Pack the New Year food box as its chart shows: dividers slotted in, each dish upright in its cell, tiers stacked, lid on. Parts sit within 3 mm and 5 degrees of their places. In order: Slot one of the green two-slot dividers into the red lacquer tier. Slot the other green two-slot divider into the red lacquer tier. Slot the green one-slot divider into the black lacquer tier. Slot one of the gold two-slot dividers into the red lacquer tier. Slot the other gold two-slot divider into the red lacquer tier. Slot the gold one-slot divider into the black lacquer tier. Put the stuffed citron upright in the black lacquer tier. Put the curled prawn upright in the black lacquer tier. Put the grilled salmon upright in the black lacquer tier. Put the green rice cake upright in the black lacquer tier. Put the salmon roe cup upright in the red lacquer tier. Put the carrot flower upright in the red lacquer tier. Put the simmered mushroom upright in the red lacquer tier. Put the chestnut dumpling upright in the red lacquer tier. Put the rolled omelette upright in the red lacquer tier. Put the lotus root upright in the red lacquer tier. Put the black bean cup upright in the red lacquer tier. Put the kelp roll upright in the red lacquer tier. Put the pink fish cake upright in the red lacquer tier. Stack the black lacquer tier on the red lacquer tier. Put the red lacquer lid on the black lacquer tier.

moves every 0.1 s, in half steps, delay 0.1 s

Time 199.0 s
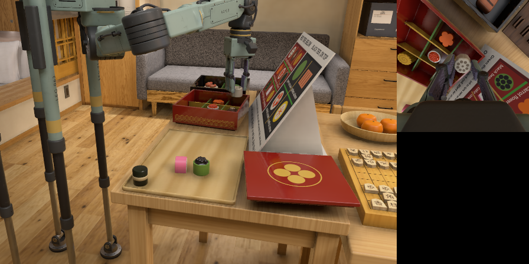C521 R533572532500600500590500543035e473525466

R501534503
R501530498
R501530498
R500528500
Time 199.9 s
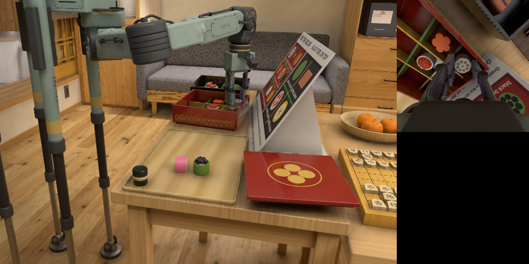C521 R534581532500600500589500546035e473530466

hold
hold
hold
hold
R502502501
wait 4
R500502500500500500504
hold
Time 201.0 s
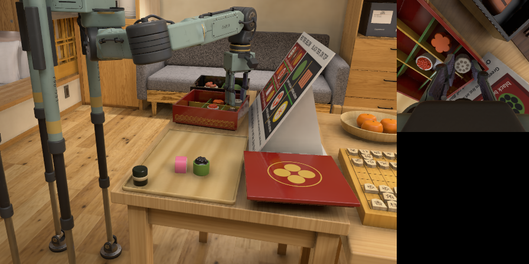C521 R534581532500600500589500546038e473530466

hold
hold
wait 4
R501502498
R501504498
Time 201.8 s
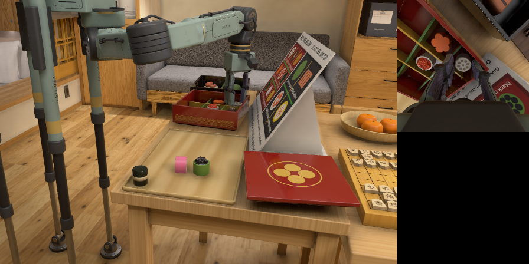C521 R534581532500600500589500546040e473530466

hold
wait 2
R501504498501500498495
hold
hold
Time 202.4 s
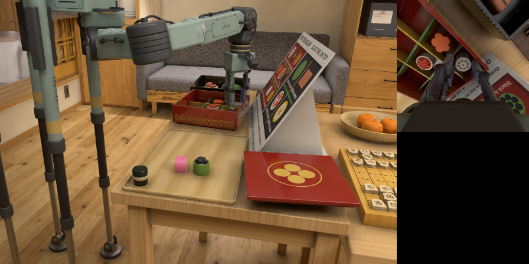C521 R534581532500600500589500546035e473530466

hold
hold
R502506501
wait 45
R499506502
R497506505
hold
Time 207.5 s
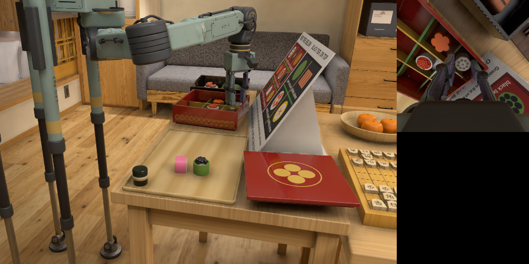C521 R534581532500600500589500546035e473530466

hold
hold
R501502503
R501500503
R499500502
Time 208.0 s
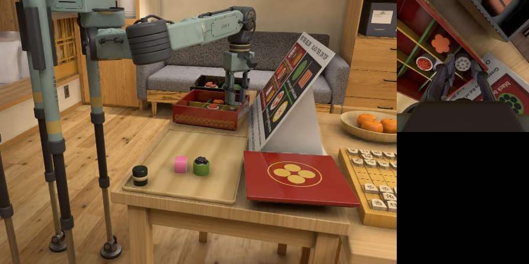C521 R534581533500600500589500546035e473530466

R499500502
hold
hold
hold
R499502502500500500503
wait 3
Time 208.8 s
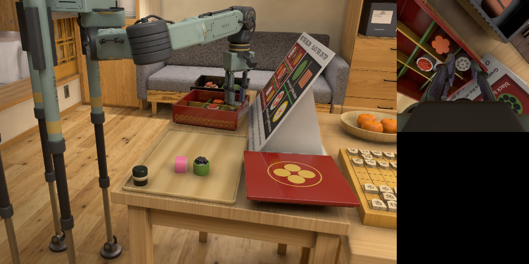C521 R533581533500600500589500546035e473530466

hold
hold
hold
R500478500e501480503
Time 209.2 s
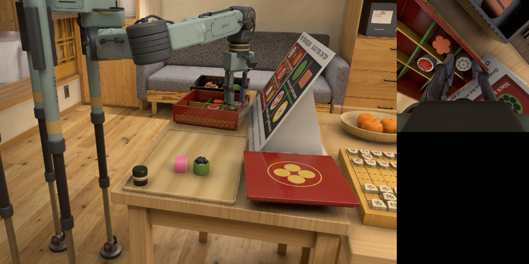C521 R533581533500600500589500546038e473530466

R498456496499498502500
R485450479500494500504
R471458459500490500500
R456474437500490500500e431492468
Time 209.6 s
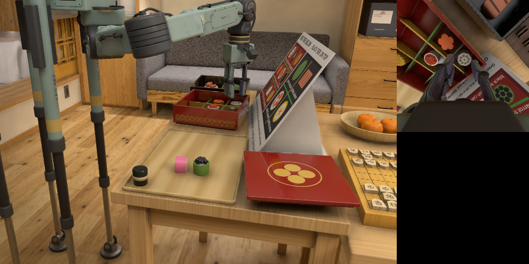C521 R531573530500600500588500548041e469526464

R449488421499490502500e407474465
R460498411499488502500e406482470
R477502409500484500500
R489504409500482500500e440520480
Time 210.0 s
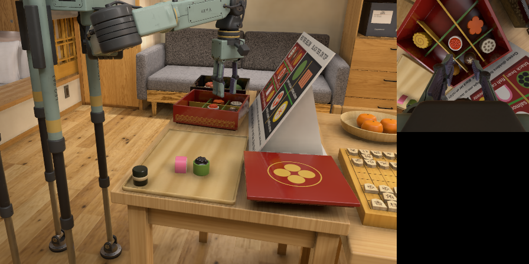C521 R522570513500600500583500556042e450524457

R489506405499482502500e442510484
R491504406499482502500e441484493
R492502404499482502500e445484495
R489500402500482500500
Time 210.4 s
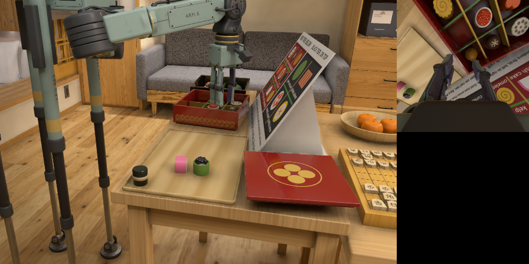C521 R520571493500600500574500567042e438524455

R488502407498482499500e457512493
R483506408498484499500
R478504408498484499505e460512497
R475502406500484500500
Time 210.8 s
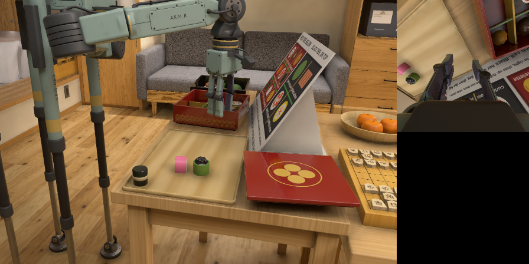C521 R517572472500600500565500576042e428527454

R476498404499484502500
R476500404499484502500e474504501
R475502401498484499500
R474502403498484499500
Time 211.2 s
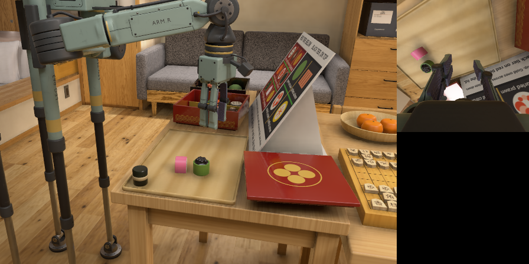C521 R511572451500600501555500583047e422529454

R476502408498484499500e486502501
R477508414497484501503
R480514425497486501500
R489526452500490500500
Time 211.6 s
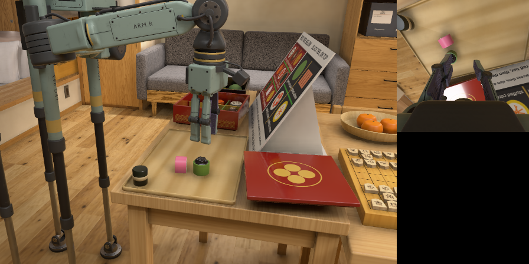C521 R506573432500600500545500589050e420531454

R497534482500494500496
R501536498e496512500
R500536500
R499534502
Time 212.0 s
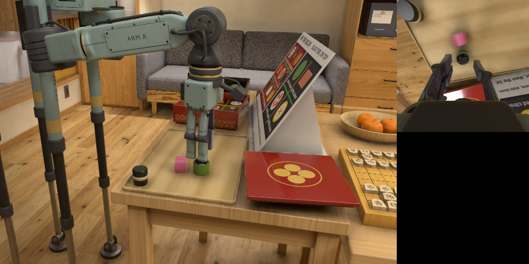C521 R505580427500600500541500591046e420534453

R501532503
R501520503
hold
hold
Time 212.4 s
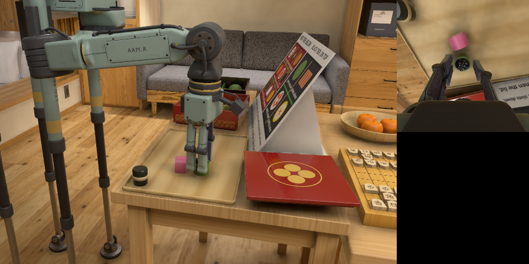C521 R505585428500600500541500591045e419537453

hold
R500500500
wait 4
R500500500500500500488
hold
hold
hold
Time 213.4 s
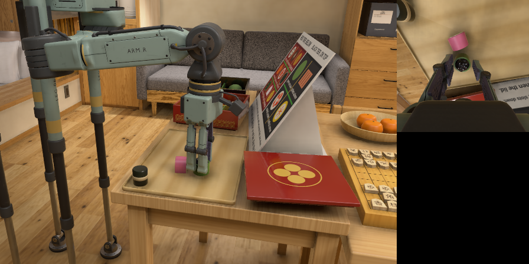C521 R505585428500600500542500591035e419537453

R500500500500500500497
hold
hold
hold
R500478500
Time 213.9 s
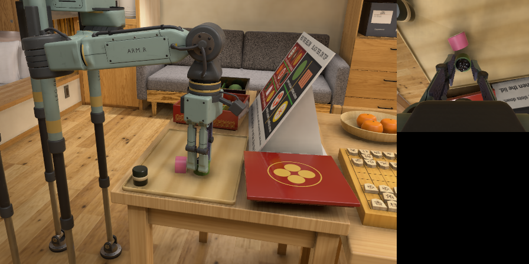C521 R505585428500600500542500591035e419537453

R500456500500498500500
R500434504500492500500e505462503
R501426514500484500500
R502446543500482500500
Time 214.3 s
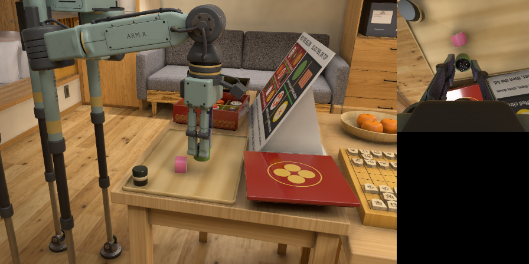C521 R505573429500600500536500593035e420531454

R502476574500482500500e489488503
R500494589500480500500
R500498593500480500500
R500500593502482501500e496500500
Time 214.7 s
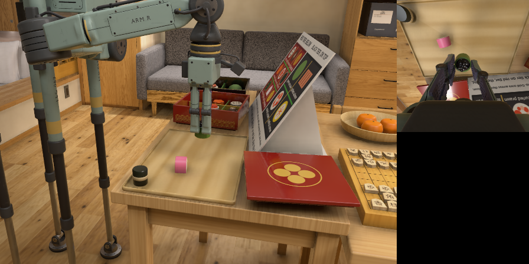C521 R505569446500600499522501597035e417530454

R501500596502482501500
R501500596502482501500e505496499
R501502596502482501500
R503502597502482501500e517496499
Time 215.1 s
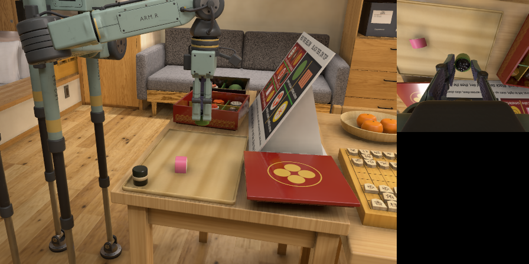C521 R505569467500600499509501600035e418529454

R501502599502482501500
R501498599503480499500e529494499
R501498596501480498500
R499502595502480501500e539492500
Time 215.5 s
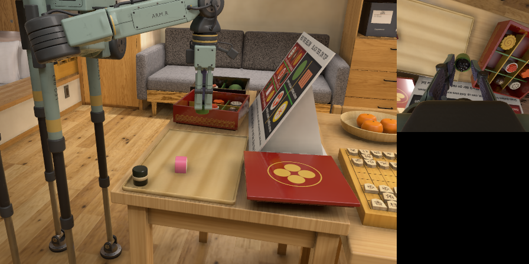C521 R505569488500600499494501600035e424528454

R501504596502480501500
R501502596502480501500e552490503
R499500595502480501500
R498502597502478501500e563486507
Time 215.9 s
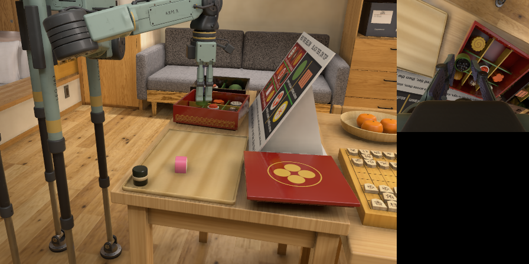C521 R505570509499600499479501598035e436525455

R500502598503478499500
R500502598503480499500e574484516
R500504598500480500500
R500508589500480500500e580484527
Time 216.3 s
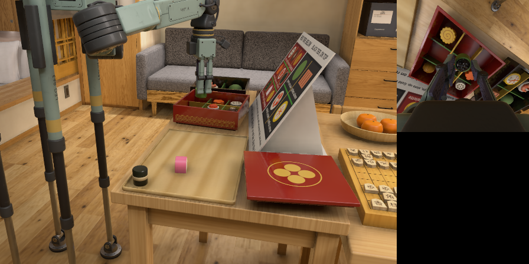C521 R505570530500600499464501593035e453521458

R499516579502480501500
R501524549503486499500
R502530520503492499500
R501532505e503512499
